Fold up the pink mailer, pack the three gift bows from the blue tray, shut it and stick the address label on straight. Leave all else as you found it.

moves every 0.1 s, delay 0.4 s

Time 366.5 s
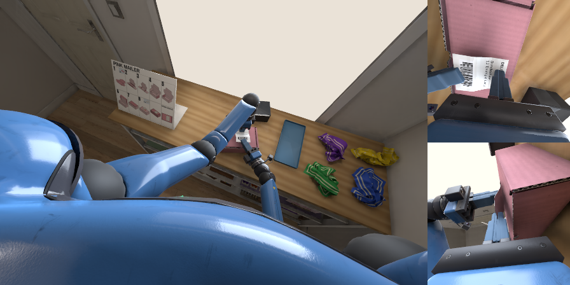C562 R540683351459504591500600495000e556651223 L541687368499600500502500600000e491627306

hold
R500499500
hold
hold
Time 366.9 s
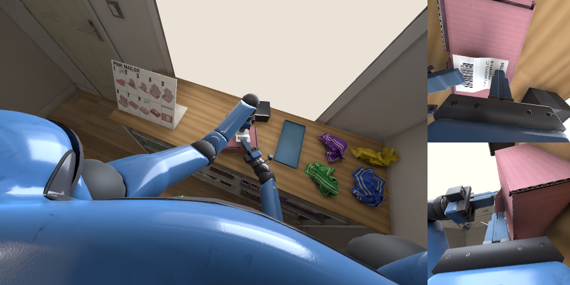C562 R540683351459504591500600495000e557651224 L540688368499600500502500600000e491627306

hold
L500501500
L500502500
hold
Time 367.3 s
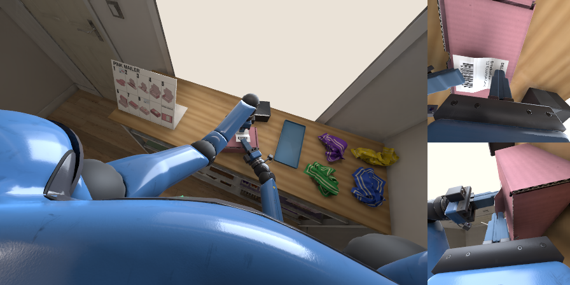C562 R540683352459504591500600495000e557651224 L540688368499600500502500600000e491627306

hold
L500503500
hold
L500502500
hold
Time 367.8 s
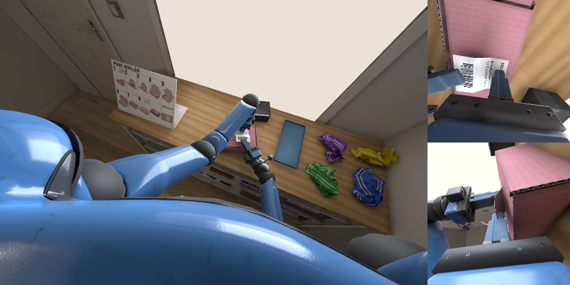C562 R540683352459505591500600495000e557651224 L540688368499600500502500600000e491627306

hold
hold
hold
R500499499500500500514
R500498499500500500509
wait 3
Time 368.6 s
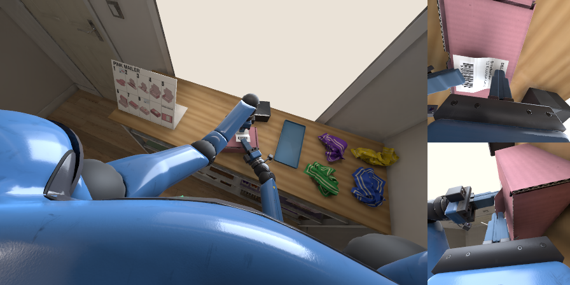C562 R540683352459505591500600495000e557651224 L540688368499600500502500600000e491627306

hold
R501500500
R502500498
R504500494
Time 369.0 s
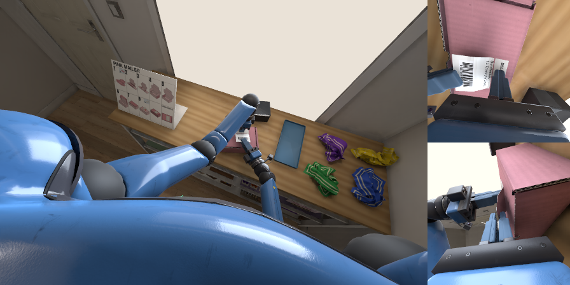C562 R540682352459505591500600495009e557651224 L540688368499600500502500600000e491627306

R504500491
R504499489
R505499489
R505500489
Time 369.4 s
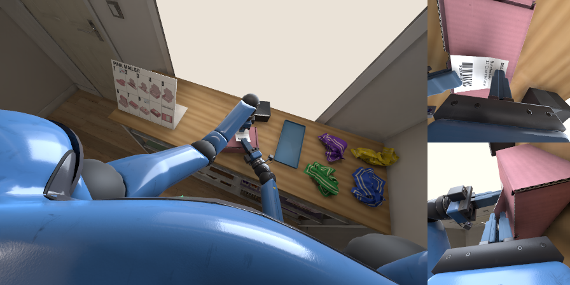C562 R541682350459505591500600495009e556650222 L540688368499600500502500600000e491627306

R505500489
R505500489
R505500488
R505499489
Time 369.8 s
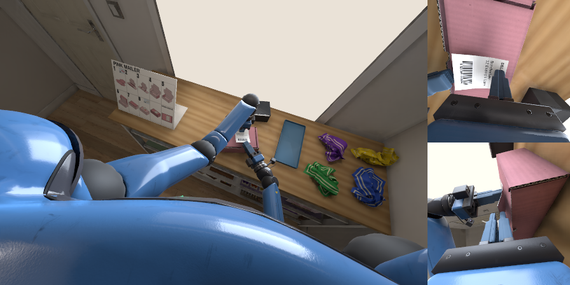C562 R542682346459505591500600495009e555650219 L540688368499600500502500600000e491627306

R505499491
R503500494
R502500496
hold
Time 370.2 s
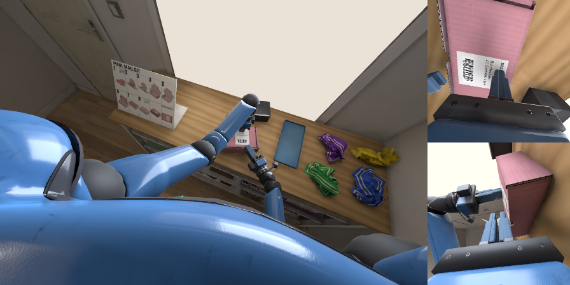C562 R545682340459505591500600495009e553649214 L540688368499600500502500600000e491627306

hold
hold
hold
hold
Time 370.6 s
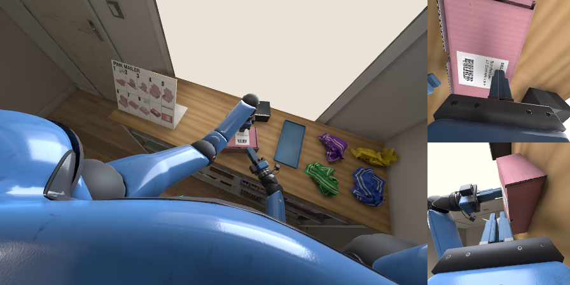C562 R546682338459505591500600495009e552649213 L540688368499600500502500600000e491627306

R500501501
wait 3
L500498500
L500496499
L497495500
L494495500
L491496500
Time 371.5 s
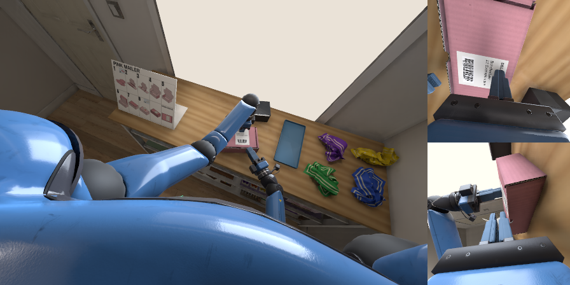C562 R546682338459505591500600495009e552649213 L540688368499600500502500600000e491627306

L489498499
L490502499
L493505500
L497505501
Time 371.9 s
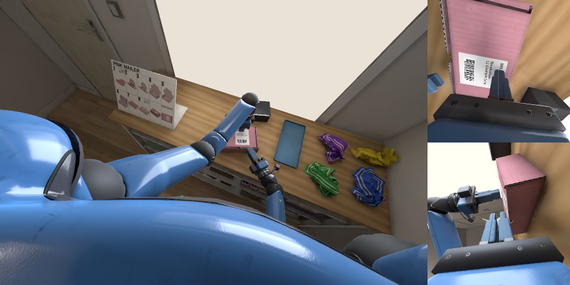C562 R546682338459505591500600495009e552649213 L539686368499600500502500600000e489629305

L499505500
L500504500
L500503500
hold
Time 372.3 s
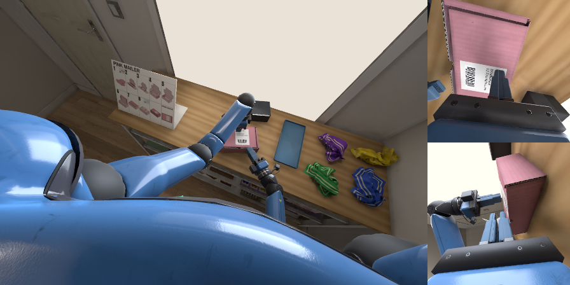C562 R546682338459505591500600495009e552649213 L535687367499600500502500600000e487630304

hold
hold
hold
hold
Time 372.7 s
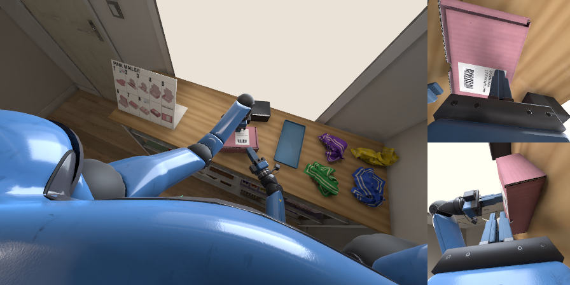C562 R546682338459505591500600495009e553649213 L535688368499600500502500600000e487630305

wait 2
L500500499
L500497499499500499500
L500495496
L500494491
L500496484
L500498480
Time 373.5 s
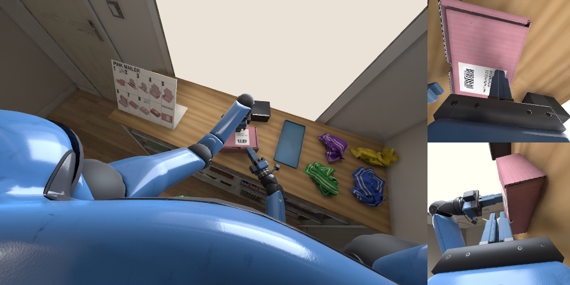C562 R546682338459505591500600495009e552649213 L535688367499600500502500600000e487631304

L501501483
L501504488
L500506494
L500507498
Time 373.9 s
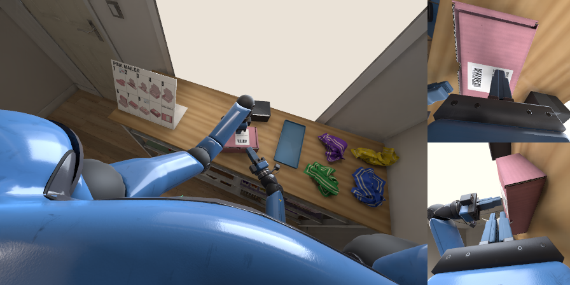C562 R546682338459505591500600495009e552649213 L535686363500600499502501600000e486633301

L500506500
L500504500
hold
hold
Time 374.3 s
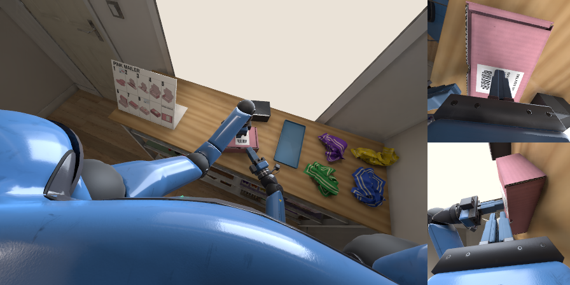C562 R546682338459505591500600495009e552649213 L535688358500600499502501600000e485636297

hold
hold
hold
hold
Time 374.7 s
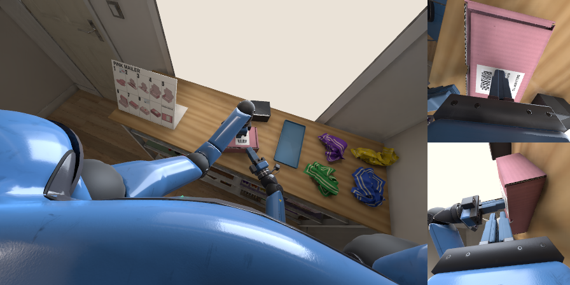C562 R546682338459505591500600495009e553649213 L535688358500600500502500600000e485636298

hold
L500500500500500501500
L500497499
L500495496
L499494492
L499496486
L499499482
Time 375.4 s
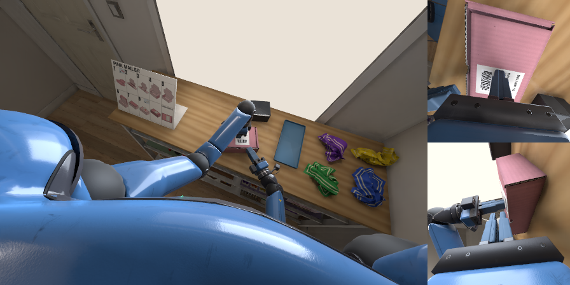C562 R546682338459505591500600495009e552649213 L535688358499600500502500600000e485636297

L499501485
L499504490
L500507495
L500508498
